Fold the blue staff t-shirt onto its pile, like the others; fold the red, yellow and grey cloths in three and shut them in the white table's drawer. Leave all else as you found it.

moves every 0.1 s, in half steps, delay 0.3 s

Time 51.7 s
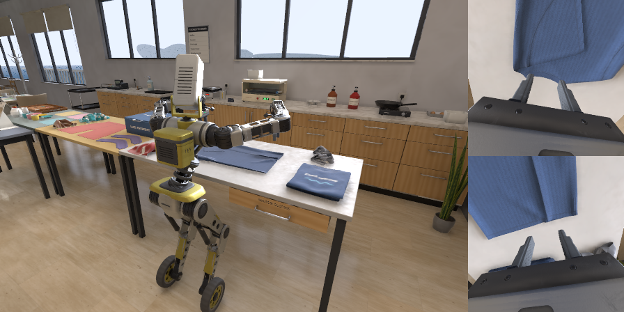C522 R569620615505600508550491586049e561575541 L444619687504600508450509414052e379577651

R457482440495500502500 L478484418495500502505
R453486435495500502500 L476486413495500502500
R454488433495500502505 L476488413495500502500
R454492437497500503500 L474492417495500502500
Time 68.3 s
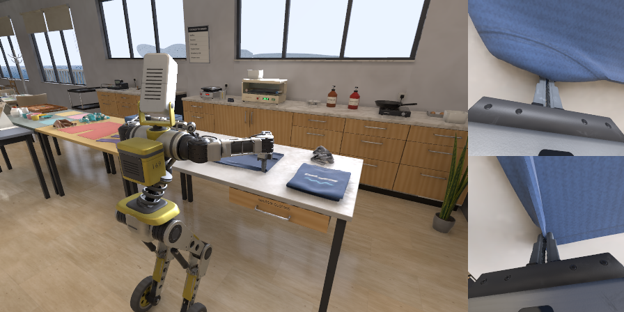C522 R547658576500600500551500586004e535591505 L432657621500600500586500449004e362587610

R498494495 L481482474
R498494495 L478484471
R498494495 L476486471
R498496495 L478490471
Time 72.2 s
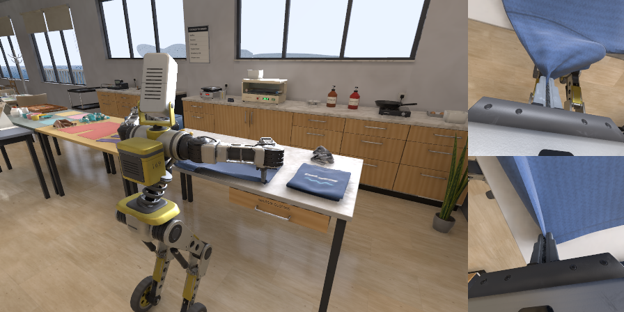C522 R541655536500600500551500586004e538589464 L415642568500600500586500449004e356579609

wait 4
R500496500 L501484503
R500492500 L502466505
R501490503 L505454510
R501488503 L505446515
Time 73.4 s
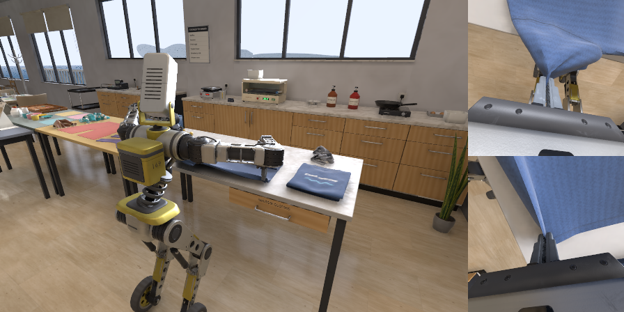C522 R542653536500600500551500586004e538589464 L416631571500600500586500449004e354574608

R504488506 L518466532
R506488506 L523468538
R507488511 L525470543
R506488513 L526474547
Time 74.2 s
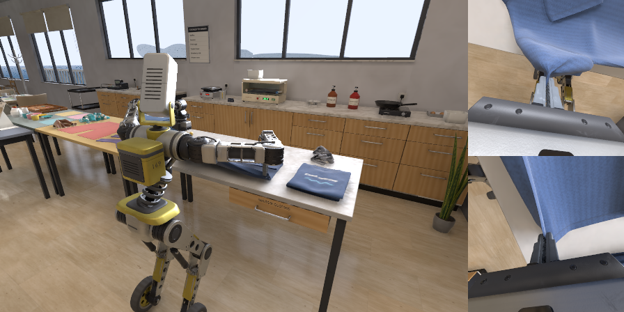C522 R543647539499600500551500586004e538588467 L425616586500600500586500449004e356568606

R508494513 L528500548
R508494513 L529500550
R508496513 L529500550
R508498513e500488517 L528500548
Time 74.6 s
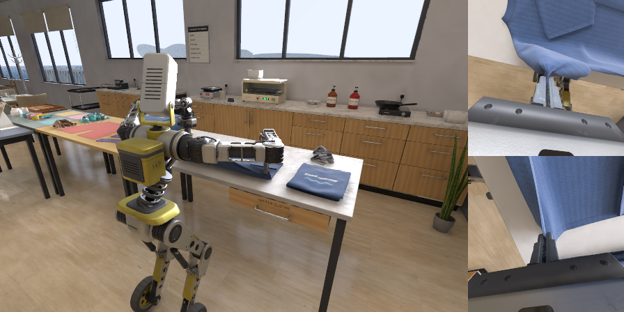C522 R545646542499600500551500586004e539587469 L432615597500600500586500449004e360569607

R509500512e501490515 L526502547
R507500511 L526504547
R507502511 L528512548
R506504513 L526518545e527506501
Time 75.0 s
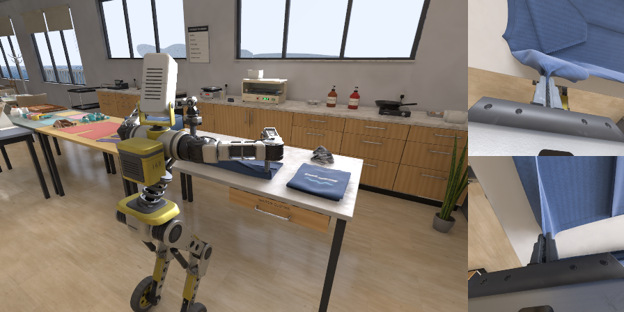C522 R547645545500600500551500586004e539586473 L438615608500600499586500449004e366570608

R506504513 L526524545e530504500
R507504511 L526528545
R509506512 L523532542
R509506512 L522532540
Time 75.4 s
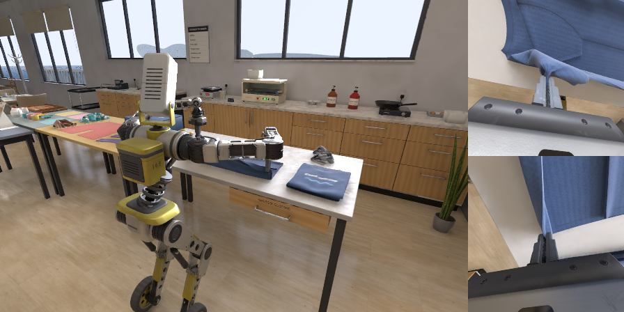C522 R548645547499600500551500586004e539586476 L444618619500600499586500449004e373571608

R507506511 L522532540
R505508510 L521536537
R507510511 L520540534
R507512511 L518544532
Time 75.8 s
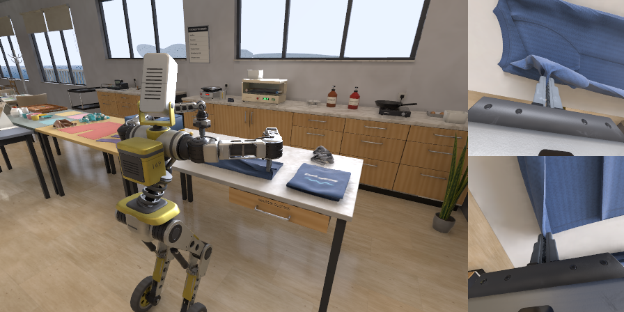C522 R550646550499600500551500586004e539586478 L450625628500600500586500449004e380574608

R505512510 L517544529
R506512508 L516546527
R506512506 L515548524
R504514506 L513548524
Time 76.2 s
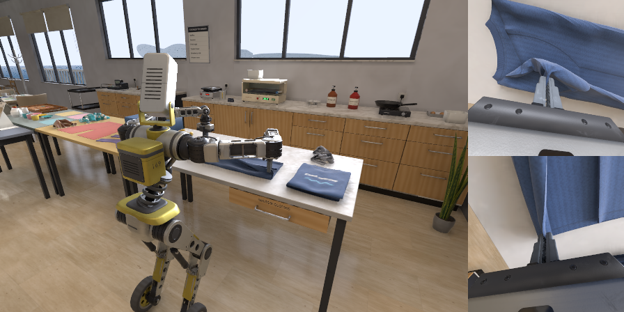C522 R551649552499600500551500586004e539587481 L454634635500600500586500449004e387579608

R502512505 L510546520
R502510505 L507542515
R503508503 L507532511
R501508503 L504522508
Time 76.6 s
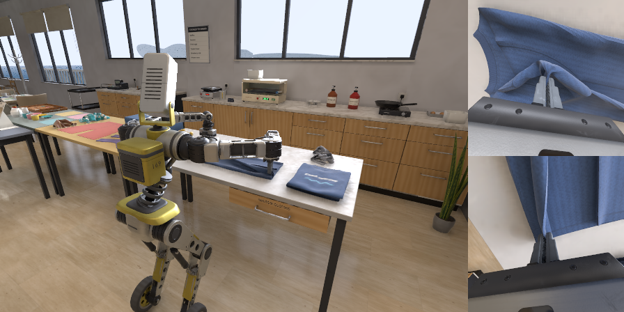C522 R552652554499600500551500586004e539588483 L457645641500600500586500449004e393585606

L501512503
hold
hold
hold
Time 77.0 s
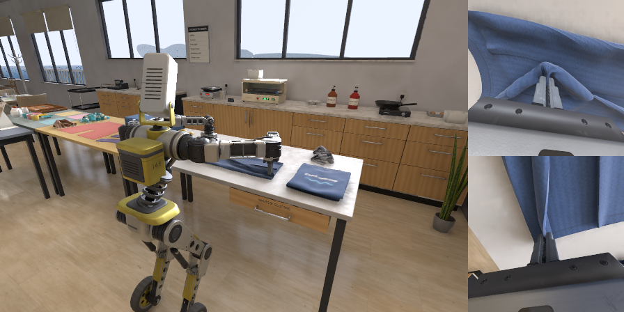C522 R553654555500600500551500586004e539588484 L458651643500600500586500449004e397589605

hold
hold
L501500503
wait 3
L500496500
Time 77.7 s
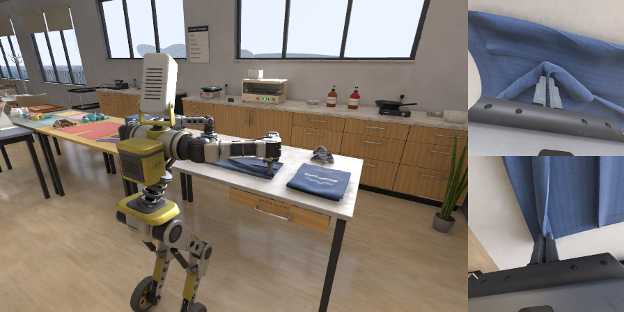C522 R552654555500600500551500586004e539588485 L458651643500600500586500449004e398590605

R501498498 L497484497
R501494498 L494470492
R499490497 L492460487
R499492497 L490454481
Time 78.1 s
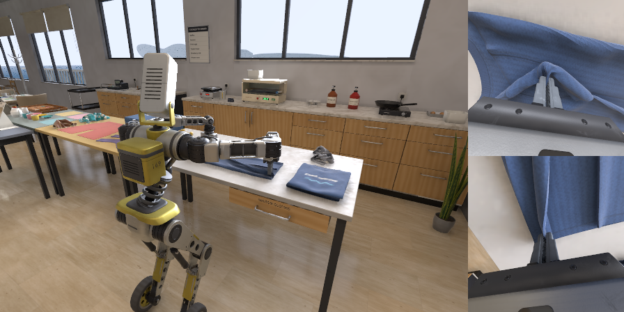C522 R552654555500600500551500586004e539588485 L459651643500600500586500449004e398590605

R498494495 L486458478
R496494492 L486468478
R496496492 L485478476
R494498492 L484486473
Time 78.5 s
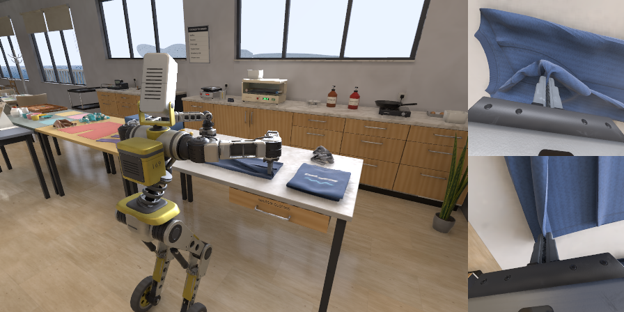C522 R552652554500600500551500586004e539588484 L456642640500600500586500449004e393585606

R494500487 L482496468
R493502485 L480504466
R492504487 L483512471
R493506489 L488520479
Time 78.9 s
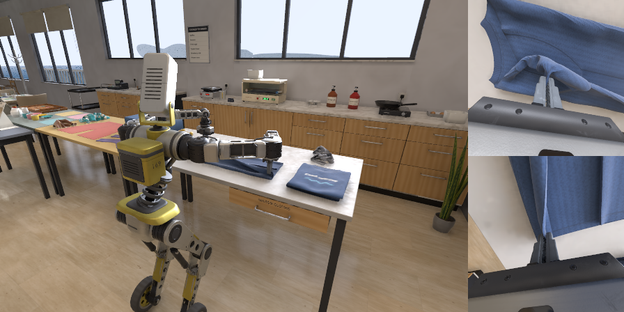C522 R551651552500600500551500586004e539588482 L453638634500600500586500449004e386582608

R498508495 L494528492
R500508500 L501534503
R500508500 L506538508
R502508501 L507536511
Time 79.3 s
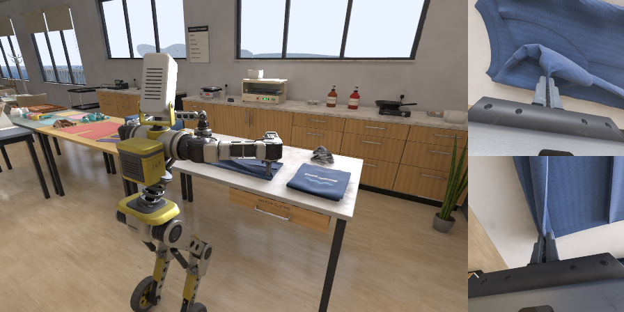C522 R550652550500600500551500586004e539588479 L450641628500600500586500449004e380582609

R502506501 L507530511
R501504503 L506522513
L504512508
R500502500
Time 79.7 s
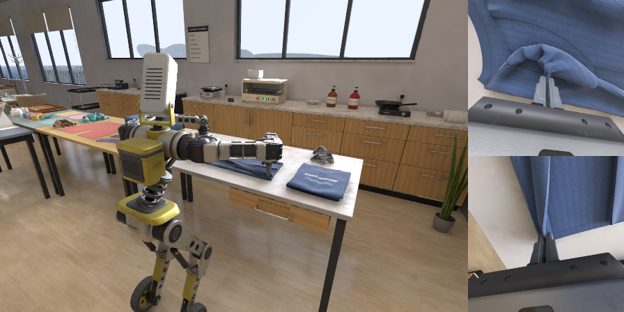C522 R550654550500600500551500586004e539588479 L451649630500600500586500449004e382586609

hold
hold
R500498500 L499484497
R500496500 L496468494
R499494497 L493454489
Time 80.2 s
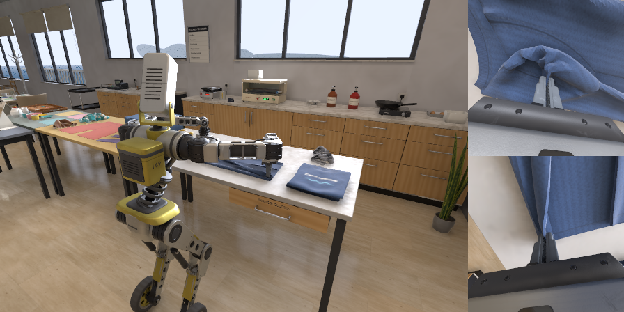C522 R550654550500600500551500586004e539589479 L451651631500600500586500449004e383588609

R499492497 L490448486
R499492497 L487446483
R498492495 L486448478
R498492495 L485450476
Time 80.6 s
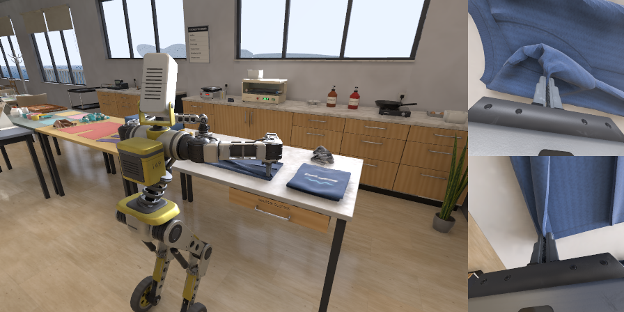C522 R550654550500600500551500586004e539588479 L451645630500600500586500449004e382585609

R498490495 L484452473
R498490495 L483454471e478470496
R496492494 L480454467
R496492494 L477456462
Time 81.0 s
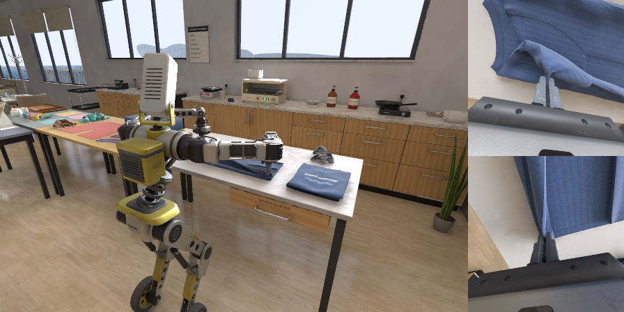C522 R549652549500600500551500586004e539588478 L448633625500600500586500449004e377579609

R496492492 L476460460
R497492490 L475466457
R495492490 L474474455
R491492488 L470480447
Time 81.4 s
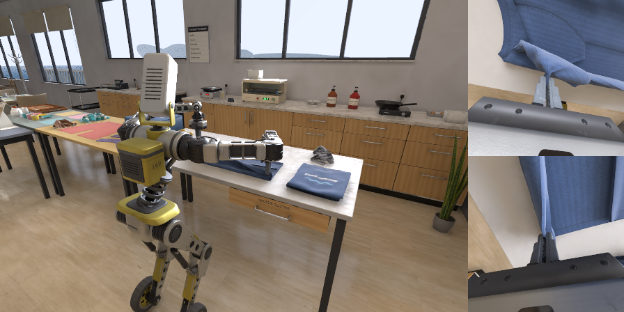C522 R548650548500600500551500586004e539588476 L443623618500600500586500449004e372573609

R492494487 L469486444
R494496487 L475492457497500501500
R496498492 L485498476495500502500
R501500503 L504506506492500506500
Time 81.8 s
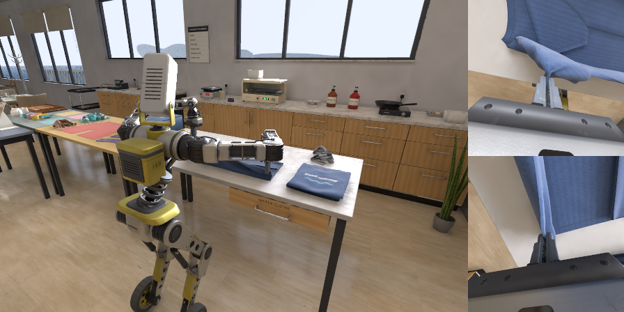C522 R547648545500600500551500586004e539587474 L437617607500600500586500449004e365570608

R506500508 L520512534488500509500
R507502511 L529518550487500508500
R507504511 L532522554487500506500
R506504513 L529526550492500506500
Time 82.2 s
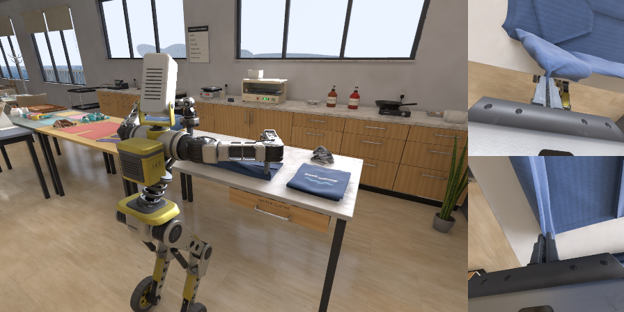C522 R546647544500600500551500586004e539587472 L434616602498600497586500449004e363570608

R506504513 L526528547494500506500
R507506511 L523532542494500504500
R507506511 L522536540494500504500
R507508511 L522540540494500504500
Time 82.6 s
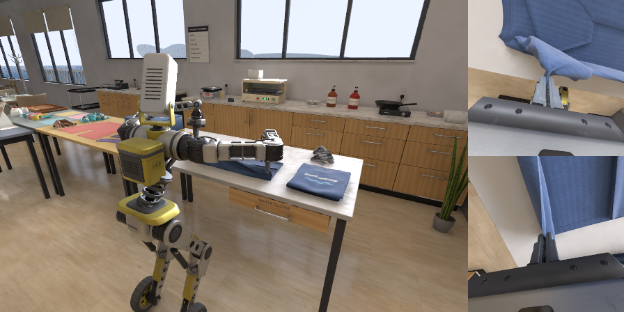C522 R548648546500600500551500586004e539587475 L441621613492599487586500449004e374574609

R506508508 L522542535495500502500
R506508508 L518544532495500502500
R506508508 L515544529495500502500
R504512508 L515548524497500503500
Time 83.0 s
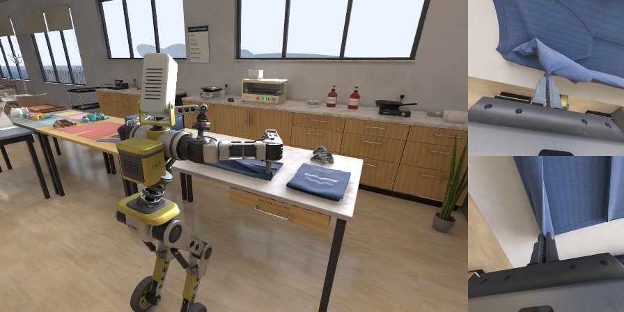C522 R549649549500600500551500586004e539588478 L446628623489598481586500449004e384578608

R504512506 L513550524497500503500
R504512506 L510548520
R502512505 L507546515499500502500
R502508505 L507536511499500502500
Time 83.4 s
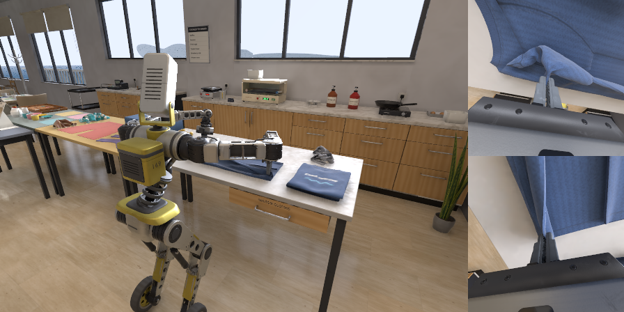C522 R550651551500600500551500586004e539588480 L450639629487596477586500449004e394584606

R503506503 L506526508
L502514505500500500500
hold
hold
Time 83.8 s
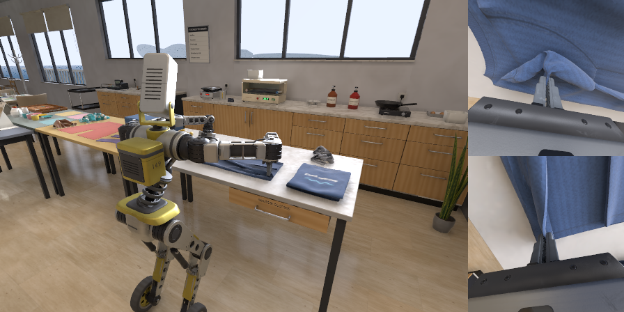C522 R551654552500600500551500586004e539589481 L452648632485596475586500449004e402590603

hold
hold
R500500500500500500514 L500500500500498500514
R500500500500500500508 L500500500500500500508
hold
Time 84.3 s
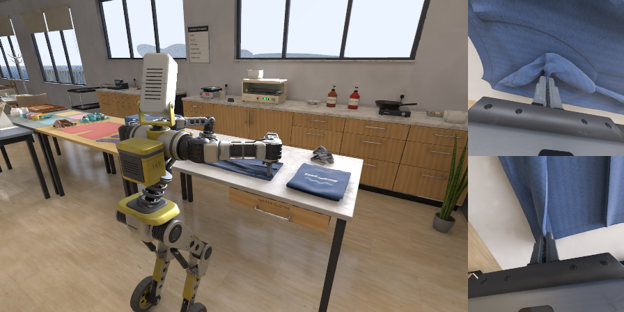C522 R551654552500600500551500586004e539589482 L452650633485596475586500449004e404591602

hold
hold
hold
R501498503500500500512 L500498500500500500514
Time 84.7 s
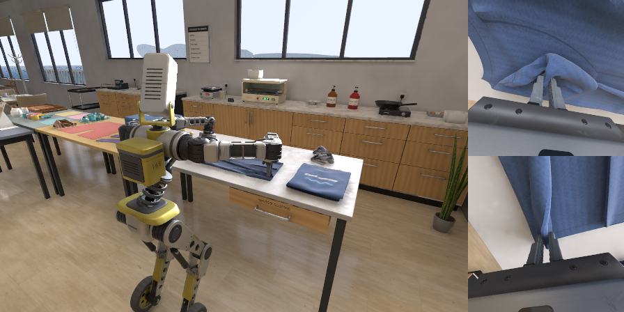C522 R551654552500600500551500586012e539589482 L452650633485596475586500449012e404591602

R502496505 L501496503
R505490510500500500516 L504490508500498500518
R509480516 L508480513
R511468517 L510468514500500500505
R508456513e499478515 L506472508e533492478
R504460508 Le517496487
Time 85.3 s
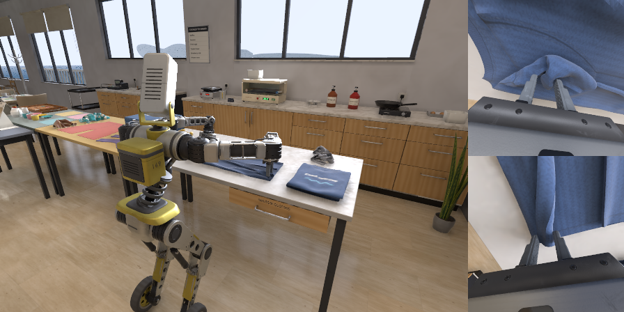C522 R552653553500600500551500586030e539589483 L452649634486596475586500450035e405591601

R501478504
hold
L500500500
R500500500
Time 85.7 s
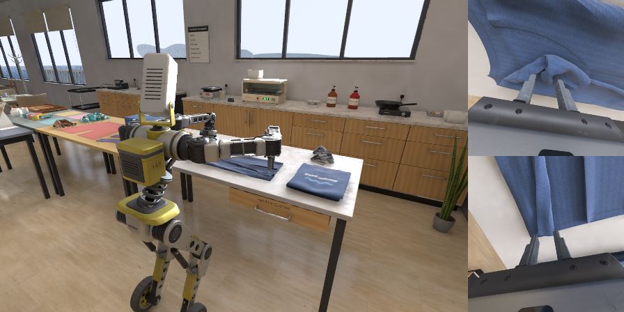C522 R553645556500600500551500586030e539585486 L453644636486596475586500450040e413590596

R498492499500500500506 L499492502501502498505
R496474501 L496480501503506497500
R491460501 L492470499506508494506
R482442502 L485454501512510491500
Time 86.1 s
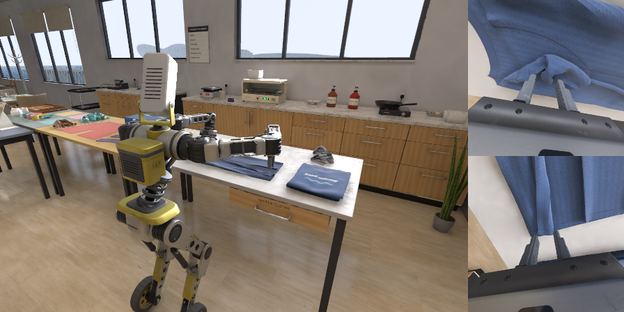C522 R554644556500600500551500586030e539585486 L454644636486596475586500450040e413590596

R477424500500500500505 L480438502515514488504
R469424498 L476436502515518486500
R463436497498500499503 L474444501515520486500e426460516
R457448495 L471454503510524489500e440464508
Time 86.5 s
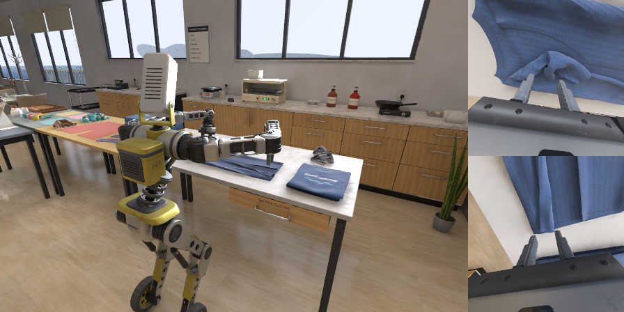C522 R551636557500600500551500586036e539582485 L452637636488597481583499445046e400584604

R451456493500500500504 L467460503504530495504e454476503
R446462490 L463464502503534497500
R441466486500500500504 L461464503503534497500
R434468483 L458468506501534496500
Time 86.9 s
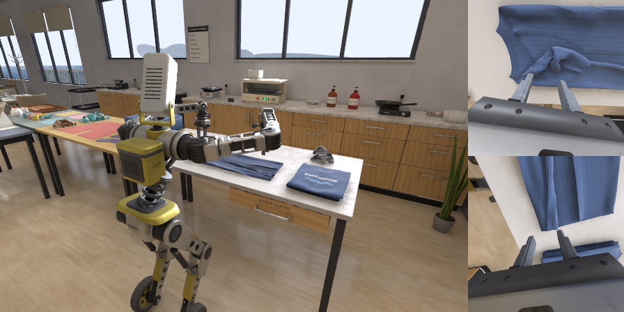C522 R543621556500600500551500586044e538578485 L446625637496600493573498432050e384575608

R428470481499500502504 L458470506501534498503
R421474478 L455476507503534499500
R415480476499498502503 L454478509503534497500
R416486475 L452484511501530496500
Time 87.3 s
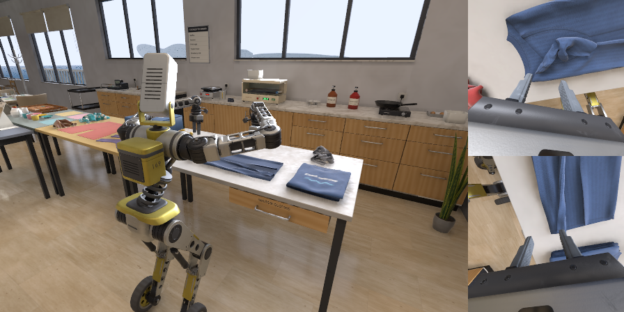C522 R530613553501600500551499586052e538575483 L437617638498600496553498415054e374572608

R421490477500500500500e494478504 L454490509501528498503
R435494479e496484505 L466494507503522499500
R450498485e497490508 L475496506503516499500
R473500493 L486500504501510498500
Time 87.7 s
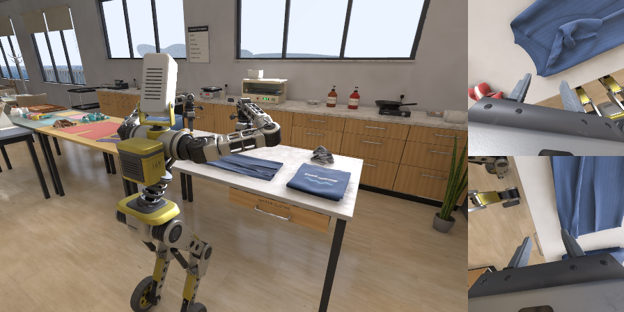C522 R512608548500600500550500586059e537572483 L427612640499600499530499405057e364571608

R492500497499500502504
L500500500
R500500500500500500497
hold
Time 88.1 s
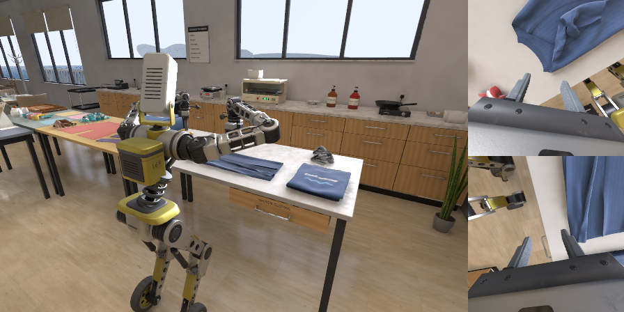C522 R501607545501600500551499586059e537569485 L421611641501600500517500401060e358571608

hold
hold
L523512495499492502500
L546524489499482502504
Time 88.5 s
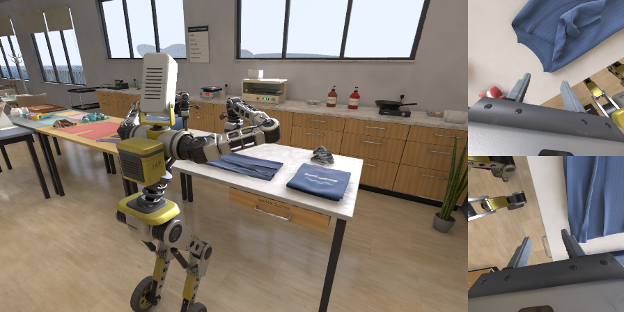C522 R500607545500600500551500586060e537569485 L421611641501600500516500401060e358571608

R502502501 L568536482500474500500
L579542479500470500500
L582544478500468500500
L579544479502466501500
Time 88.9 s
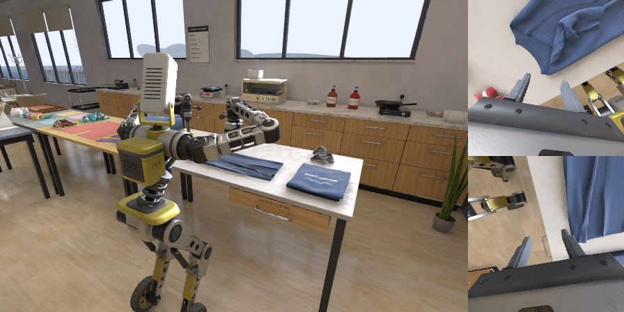C522 R500607545500600500551500586060e537569485 L426614640500600500523500403064e362572608

L572544481502468501500
L565542483501468498500
L558540486501466498500
L549540488500468500500
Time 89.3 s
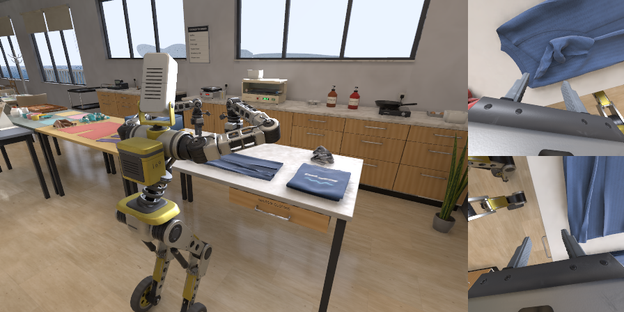C522 R501607545500600500551500586060e537570485 L443623635499600500546500411064e377575609

L537540490500468500500
L528538493501468498500
L517538495500474500500
L509536499500480500500
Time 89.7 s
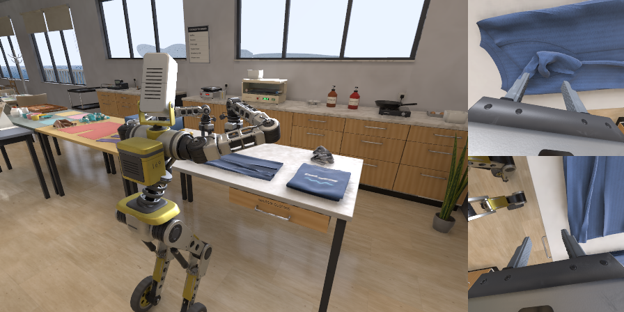C522 R501607545500600500551500586060e537569485 L456633631499600500567500426064e389579607

L503536499
L500534500
L500534500
L500534500
